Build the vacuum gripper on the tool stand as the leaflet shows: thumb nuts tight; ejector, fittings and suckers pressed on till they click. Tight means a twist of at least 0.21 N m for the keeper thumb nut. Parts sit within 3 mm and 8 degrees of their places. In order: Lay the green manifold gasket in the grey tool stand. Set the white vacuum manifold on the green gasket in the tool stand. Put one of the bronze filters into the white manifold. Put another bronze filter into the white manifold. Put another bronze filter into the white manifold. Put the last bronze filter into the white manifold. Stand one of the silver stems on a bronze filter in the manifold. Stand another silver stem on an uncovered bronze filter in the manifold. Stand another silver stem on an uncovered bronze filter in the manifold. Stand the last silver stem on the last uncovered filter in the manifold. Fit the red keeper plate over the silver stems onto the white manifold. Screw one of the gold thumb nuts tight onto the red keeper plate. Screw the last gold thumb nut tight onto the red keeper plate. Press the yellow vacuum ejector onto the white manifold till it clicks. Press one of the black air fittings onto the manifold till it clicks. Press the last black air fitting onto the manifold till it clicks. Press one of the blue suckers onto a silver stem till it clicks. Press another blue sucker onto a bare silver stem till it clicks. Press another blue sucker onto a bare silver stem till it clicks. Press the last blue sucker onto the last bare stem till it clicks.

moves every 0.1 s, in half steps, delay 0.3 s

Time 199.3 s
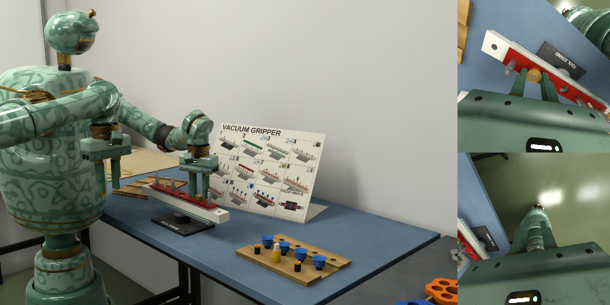C513 R427592548500600500429500429028e375548499 L477618613501600500412501547028e448586676

hold
hold
L498498501500492500500
L498498501500454500500e503498503
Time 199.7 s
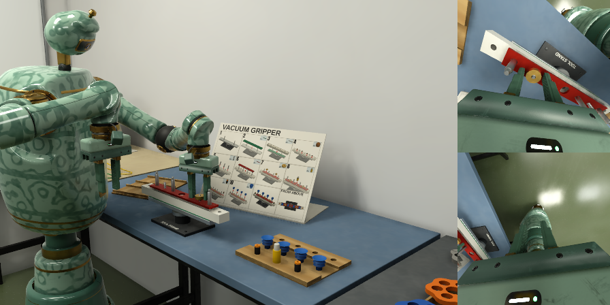C513 R427592548500600500429500429028e375548499 L477619613500600500412500547037e448587676

L500500500500414500500
L500500500500396500500
L500498500499394498500
L498498501499392498500e510484512
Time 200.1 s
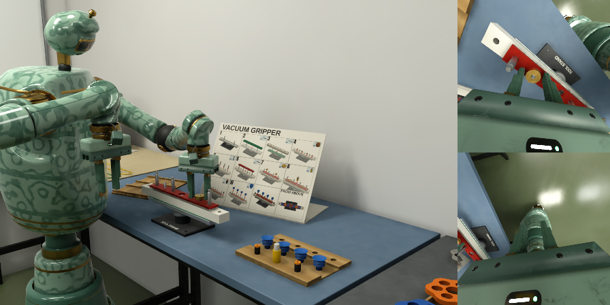C513 R427592548500600500429500429028e375548499 L477618613500600500403500525037e448586676

L498498501500392500500
L498498501500392500500
L500498500499392498500
L500500500499392498500
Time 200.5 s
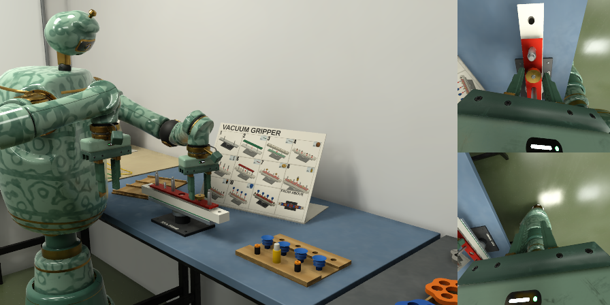C513 R427592548500600500429500429028e375548499 L477618613500600500416500446037e451582679

L501500502500394500500e506484506
L501498502500394500500
L498498501500392500500
L498498501500394500500
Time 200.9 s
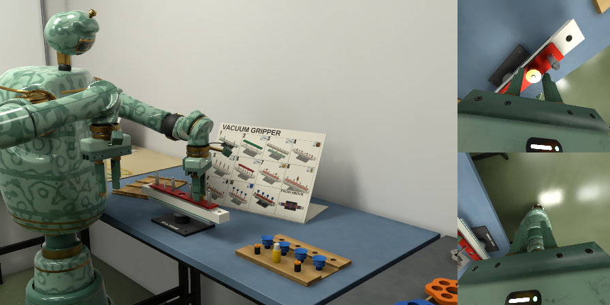C513 R427592548500600500429500429028e375548499 L477619613500600500483500401037e454577681

L500498500500394500500
L500498500500392500500
L500498500500392500500e507482502
L498500501500392500500
